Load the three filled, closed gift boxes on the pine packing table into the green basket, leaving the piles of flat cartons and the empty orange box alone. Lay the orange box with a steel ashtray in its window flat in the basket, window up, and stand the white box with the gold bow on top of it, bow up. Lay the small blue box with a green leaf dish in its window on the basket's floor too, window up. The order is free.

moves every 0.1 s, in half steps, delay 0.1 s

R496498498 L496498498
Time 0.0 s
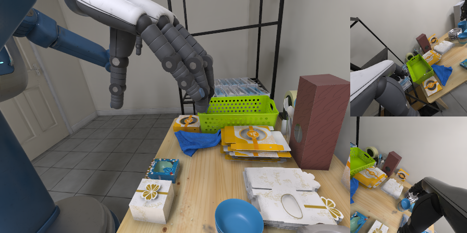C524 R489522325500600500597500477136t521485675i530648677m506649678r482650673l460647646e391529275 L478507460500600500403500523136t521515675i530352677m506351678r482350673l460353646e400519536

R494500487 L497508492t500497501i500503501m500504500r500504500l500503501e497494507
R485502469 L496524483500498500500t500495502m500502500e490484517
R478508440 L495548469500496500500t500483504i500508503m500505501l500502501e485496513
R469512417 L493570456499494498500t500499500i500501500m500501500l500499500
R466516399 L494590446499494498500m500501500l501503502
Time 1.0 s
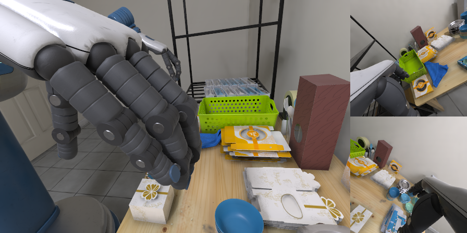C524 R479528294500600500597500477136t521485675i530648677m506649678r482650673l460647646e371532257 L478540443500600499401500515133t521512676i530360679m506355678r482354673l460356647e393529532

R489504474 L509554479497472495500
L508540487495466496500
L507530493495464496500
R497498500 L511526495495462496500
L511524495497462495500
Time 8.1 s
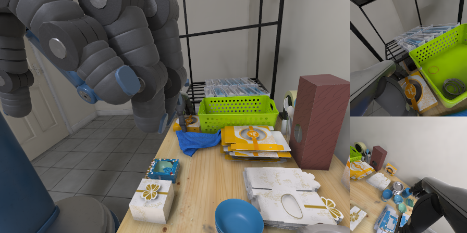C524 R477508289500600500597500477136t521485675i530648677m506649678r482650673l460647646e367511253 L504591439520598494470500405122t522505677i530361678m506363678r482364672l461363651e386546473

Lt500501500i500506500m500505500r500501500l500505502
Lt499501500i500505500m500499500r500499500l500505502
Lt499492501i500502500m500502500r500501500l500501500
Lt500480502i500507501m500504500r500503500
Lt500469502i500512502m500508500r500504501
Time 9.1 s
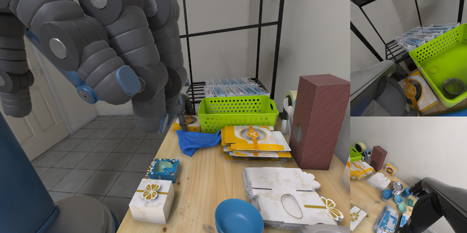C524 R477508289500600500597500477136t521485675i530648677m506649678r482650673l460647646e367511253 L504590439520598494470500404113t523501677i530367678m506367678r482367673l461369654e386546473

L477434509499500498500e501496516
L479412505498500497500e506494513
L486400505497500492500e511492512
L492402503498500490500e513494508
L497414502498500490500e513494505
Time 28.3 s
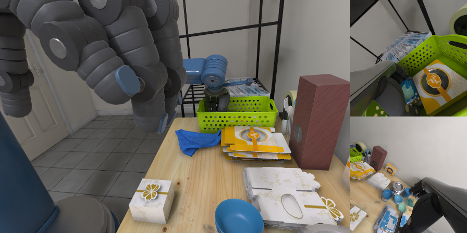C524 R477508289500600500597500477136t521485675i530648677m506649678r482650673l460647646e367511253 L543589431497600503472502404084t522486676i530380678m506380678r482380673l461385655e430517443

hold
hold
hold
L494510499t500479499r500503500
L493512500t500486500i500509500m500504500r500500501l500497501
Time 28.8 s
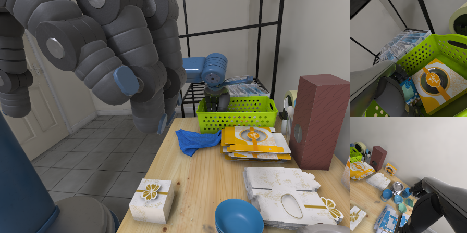C524 R477508289500600500597500477136t521485675i530648677m506649678r482650673l460647646e367511253 L543589431497600500472499404084t522486676i530381678m506380678r482380672l461385655e430518445

Lt499498500i500500501m500498500r500496500l500491501
Lt499506500i500494500m500494500r500493500l501490500
Lt499508500i500493500m500493500r500493500l500490498
Lt499510501i500494500m500494500r500496500
Lt499511501i500497500m500495500
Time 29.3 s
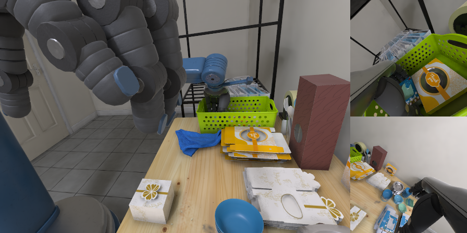C524 R477508289500600500597500477136t521485675i530648677m506649678r482650673l460647646e367511253 L543589430497600500472499404091t522487676i530374678m506376678r482373673l461373655e430518444

Lt499511500i499500500m500495500
L494510502503502500500i500501499m500495499l501501500
Lt499508499i500501500
Ll501501501
L493510505l500501501
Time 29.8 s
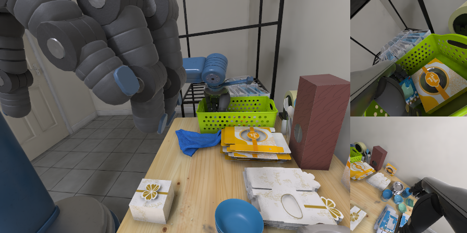C524 R477508289500600500597500477136t521485675i530648677m506649678r482650673l460647646e367511253 L543589430497600500472499404101t522496677i530373678m506373678r482372673l461372654e430517444

Lt499503500
Lt498502500l499498500
Lt498501500
Lt497500500l500498499
Lt497499500
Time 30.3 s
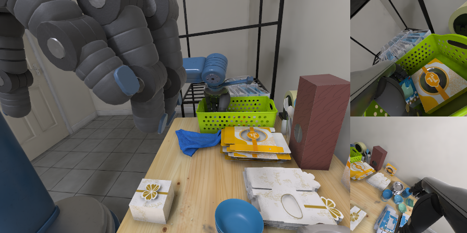C524 R477508289500600500597500477136t521485675i530648677m506649678r482650673l460647646e367511253 L543589430497600499472499404103t523497677i530373678m506373678r482372673l461372655e430517444

hold
Lt496499499
Lt496499499
Lt496499499m500498500
hold
Lt497499500m501499500
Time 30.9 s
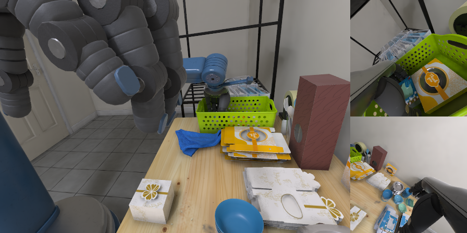C524 R477508289500600500597500477136t521485675i530648677m506649678r482650673l460647646e367511253 L543589430497600499472499404101t521494676i530373678m506372678r482372673l462375655e430517444

Lm501500500
Lt497500501
Lt497501501
hold
Lt497503500m500499500
Lt497504500m500499500
hold
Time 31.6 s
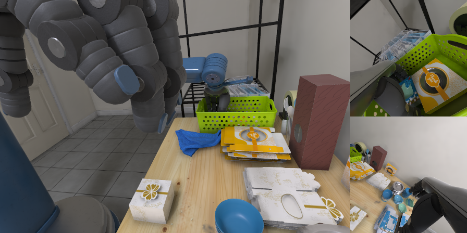C524 R477508289500600500597500477136t521485675i530648677m506649678r482650673l460647646e367511253 L543589430497600500472499404096t521491677i530373678m506373678r482372673l462375655e430517444

Lt498505500
Lt498505500m500499500
Lt499506500
Lt499506499m500499500
hold
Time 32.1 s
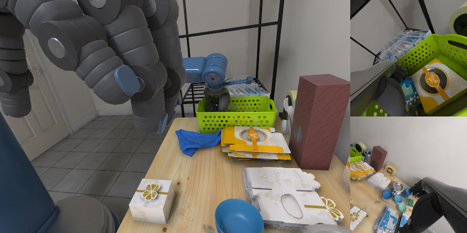C524 R477508289500600500597500477136t521485675i530648677m506649678r482650673l460647646e367511253 L543589430497600500472499404098t520492677i530373678m506373678r482372673l462375655e430517444

Lt500505499
hold
L494498502
L496478501t500504500
L496446501
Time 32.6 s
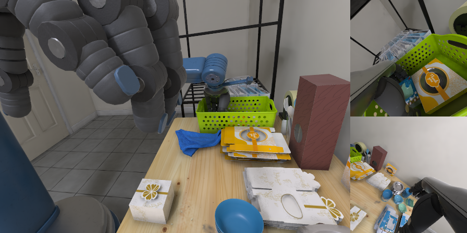C524 R477508289500600500597500477136t521485675i530648677m506649678r482650673l460647646e367511253 L543589430497600500472499404101t520495676i530373678m506373678r482372673l462375655e430518445

L498410501t501499500
L498388504t501496500m500501500
L498380504
L493388497500504500500
L487400485498508501500e516480506
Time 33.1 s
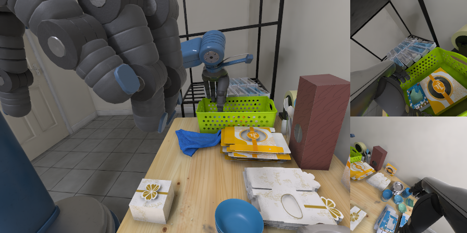C524 R477508289500600500597500477136t521485675i530648677m506649678r482650673l460647646e367511253 L542568431498600501471500404100t521495676i530373678m506373678r482372673l462375655e431517448

L472432463498518501500e502498506
L459464441496528501500
L444496424496536501500
L444502420494538499500
L441504419494540499500
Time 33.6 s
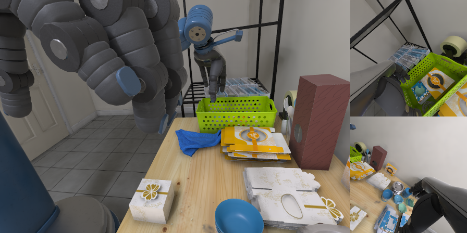C524 R477508289500600500597500477136t521485675i530648677m506649678r482650673l460647646e367511253 L535554419499600499455499411100t521494676i530373678m506373678r482372673l462375655e427521451

L438506419493540497500e465532505
L435506418493540497500e466530507
L438504419493538497500e469526505
L439504416493538500500
L440506415493540500500
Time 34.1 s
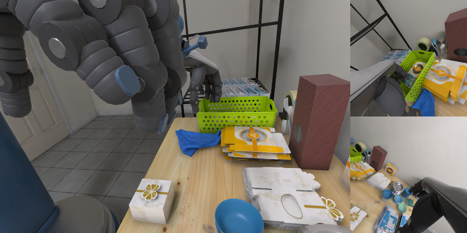C524 R477508289500600500597500477136t521485675i530648677m506649678r482650673l460647646e367511253 L521555399501600496428498431100t521494676i530373678m506373678r482372673l462375655e417530453

L443504415492540499500
L444504420493540497500
L443502423493540497500e489510508
L442504421492540499500e506496525
L441504419492538499500e509494523
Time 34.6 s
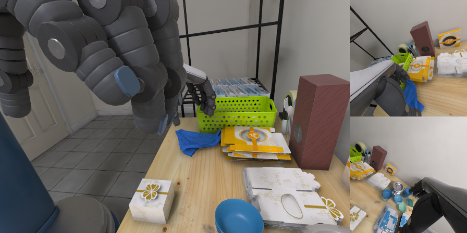C524 R477508289500600500597500477136t521485675i530648677m506649678r482650673l460647646e367511253 L507557377501600492409497459100t521494676i530373678m506373678r482372673l462375655e411535453

L441504416492538499500e501498504
L440506415493540500500
L440506418493540500500
L438508419492540499500
L438510419490538497500
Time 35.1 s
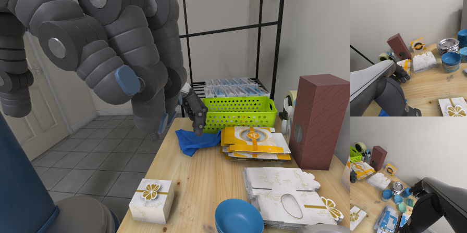C524 R477508289500600500597500477136t521485675i530648677m506649678r482650673l460647646e367511253 L492559356499599488400498492100t521494676i530373678m506373678r482372673l462375655e410535455

L440516418492538499500e492506489
L442526421493534497500e494504487
L447536432494524499500
L455546446
L468542461
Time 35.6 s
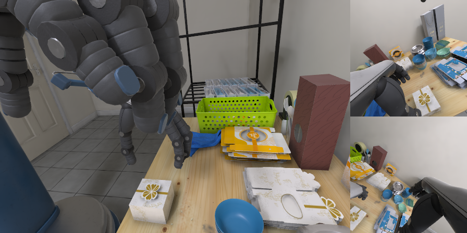C524 R477508289500600500597500477136t521485675i530648677m506649678r482650673l460647646e367511253 L478564336496599485402500521100t521494676i530373678m506373678r482372673l462375655e407537452

L480536478497500500500
L489518488
L496508498
L498500501
hold
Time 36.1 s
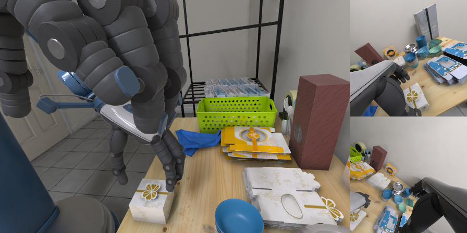C524 R477508289500600500597500477136t521485675i530648677m506649678r482650673l460647646e367511253 L474572329496599483403500523100t521494676i530373678m506373678r482372673l462375655e403539448

hold
L498512501t500501500i500498500m500498500r500498500l499494498
L500528500t500502500l499493498
L500540503i500498500m500498500
L500542503
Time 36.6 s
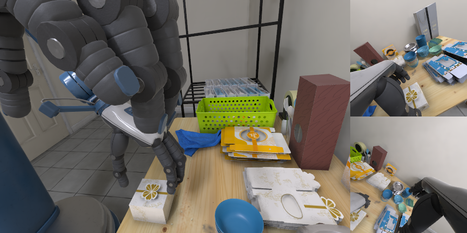C524 R477508289500600500597500477136t521485675i530648677m506649678r482650673l460647646e367511253 L474575329496599483403500523102t521495676i530372678m506372678r482371673l462371654e403540448

L500544503e495504503
L500544503
L501536504
L498526504
hold
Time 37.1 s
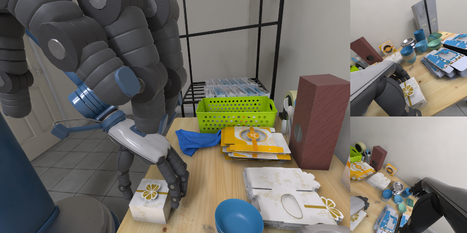C524 R477508289500600500597500477136t521485675i530648677m506649678r482650673l460647646e367511253 L474586329496599483403500523103t521496676i530371678m506371678r482371673l461368653e400541449

L497502502
hold
hold
Lt500495500i500503500m500503500r500503500l500501500
Lt500494500i500504500m500505500r500505500l500502501
Lt500494500i500504500r500505500l500504502
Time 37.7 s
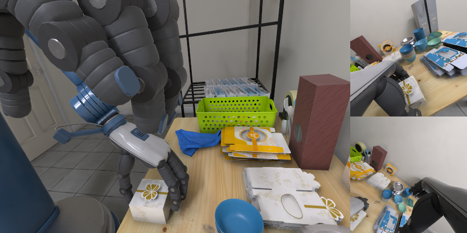C524 R477508289500600500597500477136t521485675i530648677m506649678r482650673l460647646e367511253 L474588329496598483403500523100t521494676i530373678m506373678r482372673l461369653e400541449

Lt500494500i500504500m500505500r500505500l500507502
Lt500495500i500504500m500505500r500505500l500506501
Lt500495500i500504500m500505500r500505500l500503500
Lt500495500i500504500m500505500r500505500
Lt500495500i500505500m500505500r500505500l499496498
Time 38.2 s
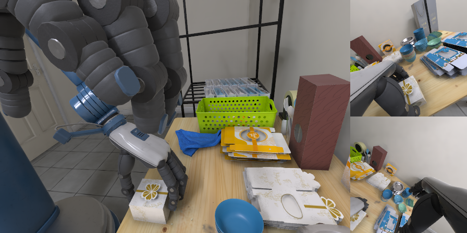C524 R477508289500600500597500477136t521485675i530648677m506649678r482650673l460647646e367511253 L474588329496598483403500522085t521486676i530379678m506381678r482380673l462381657e400541449

Lt500501500i500505500m500501500r500505500
Lt500501500i500505500r500501500
Lt500496500i500501500m500501500l498496498
Lt501486500i500503500m500503500r500501500l498500498
L500490503t501478499i500507500m500506499r500502500l499503498
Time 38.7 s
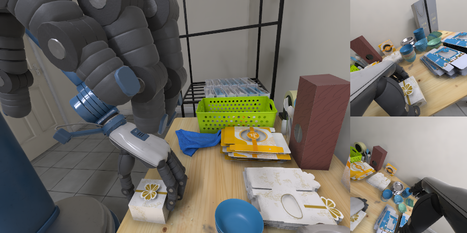C524 R477508289500600500597500477136t521485675i530648677m506649678r482650673l460647646e367511253 L474588329496598483403500523081t521486676i530383678m506383678r482383673l462382657e400541449

L501476502t501478498i500510499r500503500
L502456503i500512499m500508499
L503438505l500501500
L507432510r500504500e528484498
L511436512
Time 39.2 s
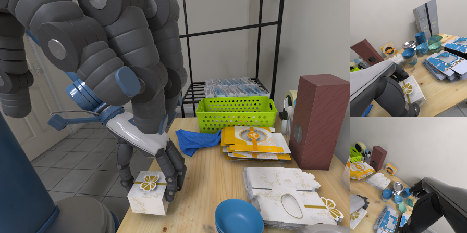C524 R477508289500600500597500477136t521485675i530648677m506649678r482650673l460647646e367511253 L475579330497598483403500522077t522482677i530383678m506383678r482384673l461385655e401541449

L512450514
L508464511
L504476509
L502486506
Lt499480497
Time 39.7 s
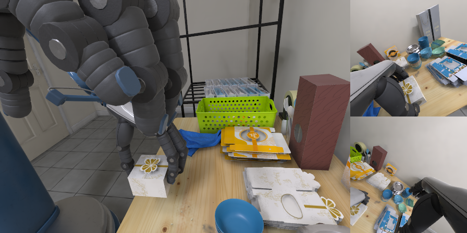C524 R477508289500600500597500477136t521485675i530648677m506649678r482650673l460647646e367511253 L477569332496598483403500522077t522482677i530384678m506384678r482384673l461386655e405538450

hold
hold
L510486515500494500500
L524474527500486500500
L541454545500476500500
L552444556500468500500
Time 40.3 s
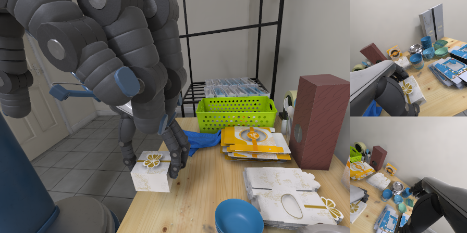C524 R477508289500600500597500477136t521485675i530648677m506649678r482650673l460647646e367511253 L479567335497598483402500518077t522482676i530384678m506384678r482384673l461386655e406538451

L564440567500462500500e527482496
L569448574500462500500e544470511
L572458579503462500500e554462521
L576470584503460500500e544466518
L576484584503460500500e529478507
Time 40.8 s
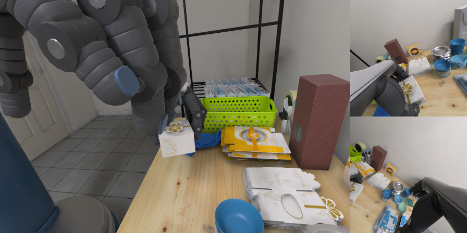C524 R477508289500600500597500477136t521485675i530648677m506649678r482650673l460647646e367511253 L495554351502598482401500488077t522482676i530384678m506384678r482384673l461386655e413533453

L579496584502460499500e522484499
L581500585502460499500e520484498
L582500586502460499500t498480498e522480497
L581498587502460499500e525478494
L581498587502460499500e528476490
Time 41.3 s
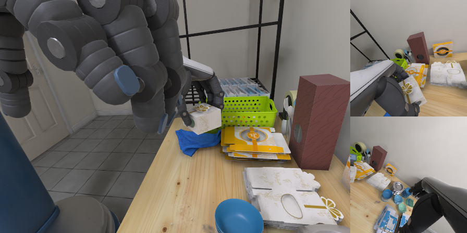C524 R477508289500600500597500477136t521485675i530648677m506649678r482650673l460647646e367511253 L516553371507598484411499455077t522482676i530384678m506384678r482384673l461386655e419529455

L580498586502460499500e531474488
L577498585502460499500e533470484
L577496583503460498500e535466480
L579496581503460498500e540460477
L582496582503460498500
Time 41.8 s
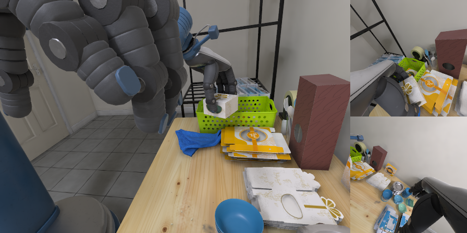C524 R477508289500600500597500477136t521485675i530648677m506649678r482650673l460647646e367511253 L536553392512598487431499427077t520482676i530384678m506384678r482384673l461386655e426522453

L582498582502460499500
L581500580502462499500
L578502580500464497500
L567506571502468496500
L552510556502476496500t501480498
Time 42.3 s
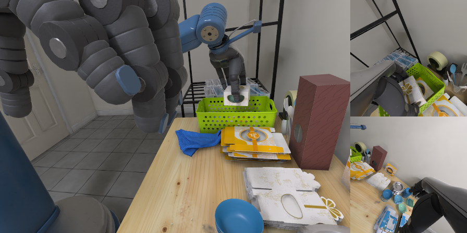C524 R477508289500600500597500477136t521485675i530648677m506649678r482650673l460647646e367511253 L557553412515599492459498409077t520482676i530384678m506384678r482384673l461386655e436510446

L531518534503488498500
L517520520
L503514508
hold
L497500502
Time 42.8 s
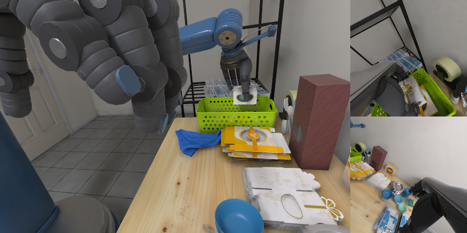C524 R477508289500600500597500477136t521485675i530648677m506649678r482650673l460647646e367511253 L565558421516599494469499405077t521482676i530384678m506384678r482384673l461386656e441503443

hold
hold
L498516501
L498536501
L497564502
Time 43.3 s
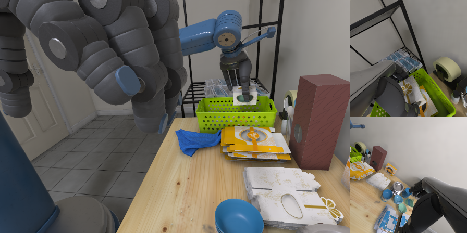C524 R477508289500600500597500477136t521485675i530648677m506649678r482650673l460647646e367511253 L565559421516598495469500405077t521482676i530384678m506384678r482384673l461386655e441503443

L498574504
L497570502
L498554501
L497536500
L496526501
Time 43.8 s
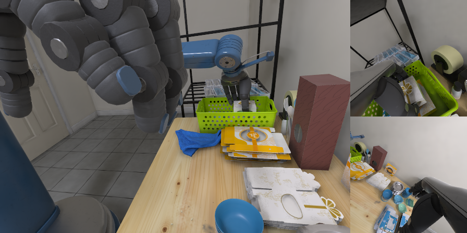C524 R477508289500600500597500477136t521485675i530648677m506649678r482650673l460647646e367511253 L566576421516599495469500405077t521482676i530384678m506384678r482384673l461386656e440504439

L496512501
L496504501
hold
hold
L496506501t500490500i499505500m500503500r500502500
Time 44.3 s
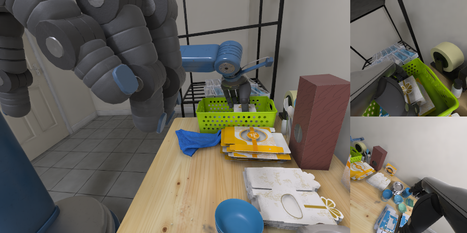C524 R477508289500600500597500477136t521485675i530648677m506649678r482650673l460647646e367511253 L566579421516598494469500405077t521482676i530384678m506384678r482384673l461386655e440503438

L496508501t501500500i500501500m500501500r500501500
L496508501t500501500i500499500m500499500r500499500l500499500
hold
Lt499500500i500499500m500499500r500498500l500498500
Li500499500m500499500r500498500l500498500
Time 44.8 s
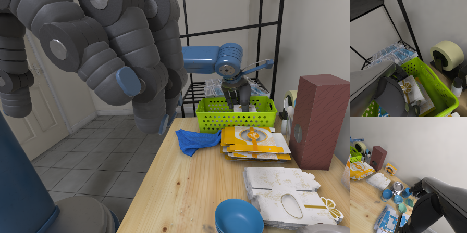C524 R477508289500600500597500477136t521485675i530648677m506649678r482650673l460647646e367511253 L566580421516599494469500405081t521485676i530382678m506383678r482383673l461385656e440503437

Lt500504500i500495500m500495500r500495500l500494500
Lt500509500i500491500m500490500r500492500l500490500
Lt500511500i500491500r500491500
L495496503t500506500i500496500l501495499
Lm500499500l500496499
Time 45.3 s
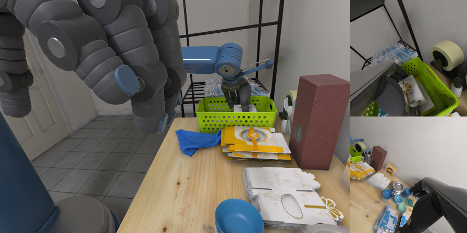C524 R477508289500600500597500477136t521485675i530648677m506649678r482650673l460647646e367511253 L566580421516599495469500405098t521493677i530373678m506374678r482375673l461374655e440503437

hold
hold
L494476502
L494452502e507492510
L497422502e511486516
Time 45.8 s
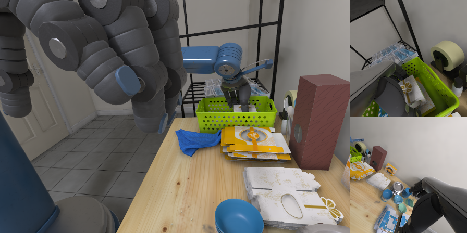C524 R477508289500600500597500477136t521485675i530648677m506649678r482650673l460647646e367511253 L565579421516599495469500405101t521495677i530373678m506372678r482372673l461370654e440504438

L500402503
L489392498498504501500m500500499
L473400492498508501500
L446434489500518500500
L425468487500528500500
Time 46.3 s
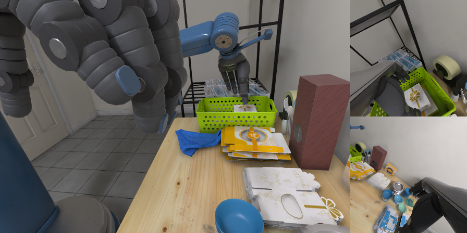C524 R477508289500600500597500477136t521485675i530648677m506649678r482650673l460647646e367511253 L563557420517598494467500406100t521495677i530373678m506373678r482372673l461370654e439506446

L404492489500534503500e446568570
L395494486500538503500e440562574
L390496482500540503500e438556572
L391498481500540503500e441548569
L393498480498540504500e445540565
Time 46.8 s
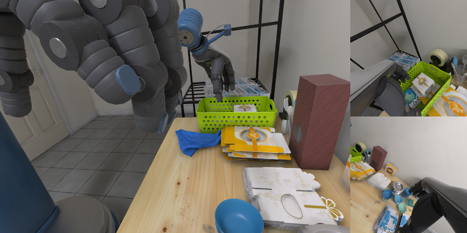C524 R477508289500600500597500477136t521485675i530648677m506649678r482650673l460647646e367511253 L540552415516598490442502419100t521495677i530373678m506373677r482372673l461370654e424523464

L393496480498540504500e448532561
L400494482498536504500e453524555
L412494486500530503500e462516546
L436496489500522503500
L455498492500516503500
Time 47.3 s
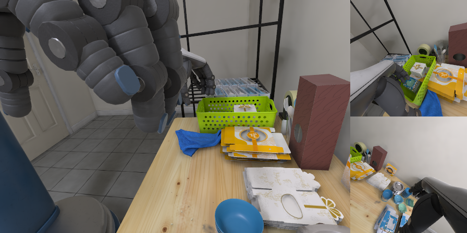C524 R477508289500600500597500477136t521485675i530648677m506649678r482650673l460647646e367511253 L515551410512598486420502440100t521495677i530373678m506373677r482372673l461370654e411531480

L475498496498510504500
hold
L497496502500502503500
hold
hold
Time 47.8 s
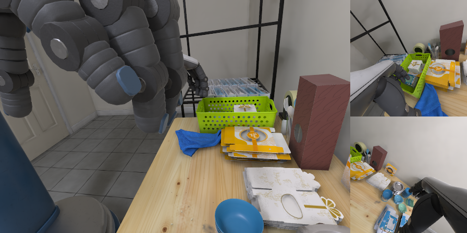C524 R477508289500600500597500477136t521485675i530648677m506649678r482650673l460647646e367511253 L509551409510598485415500447100t521495677i530373678m506373677r482372673l461370654e408532483

L498498501
hold
L502500499
hold
hold
hold
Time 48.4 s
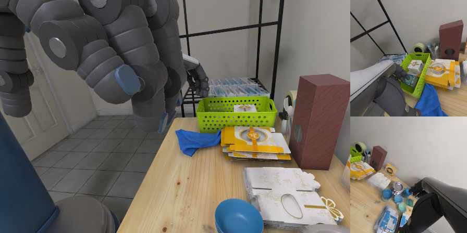C524 R477508289500600500597500477136t521485675i530648677m506649678r482650673l460647646e367511253 L510551409509598485415500447100t521495677i530373678m506373677r482372673l461370654e408532483

hold
hold
hold
hold
hold
